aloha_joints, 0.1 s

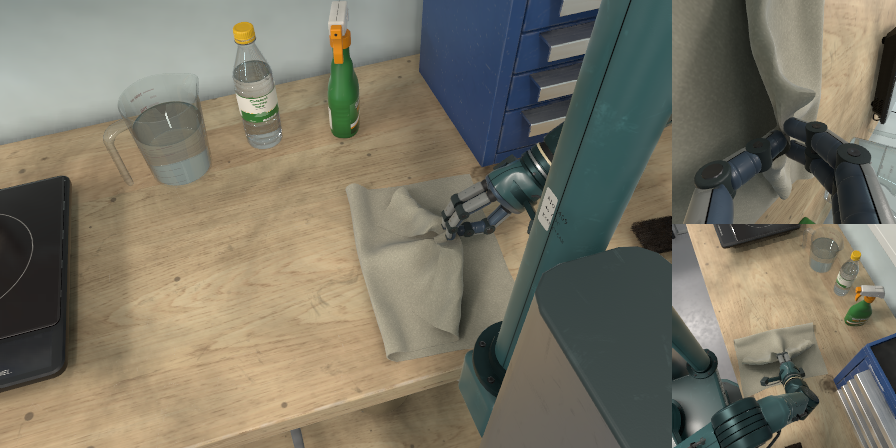R joints -12 -85 48 100 74 51 -137, -17 392 58, -76 7 -65, -65 7 76, 0, tips 0 -5 120, 10 6 122, -10 6 122. Torso joints 730. Camera -273 -56 671, 13 63 -76, 96 -27 -6
[-0.208, -1.485, 0.837, 1.737, 1.291, 0.883, -2.390, 0.00, 0.000, -0.005, 0.120, 0.010, 0.006, 0.122, -0.010, 0.006, 0.122, 0.730]

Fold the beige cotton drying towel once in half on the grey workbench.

[-0.159, -1.461, 0.950, 1.681, 1.388, 1.013, -2.530, 0.00, 0.000, -0.001, 0.118, 0.010, 0.001, 0.120, -0.010, 0.002, 0.121, 0.730]
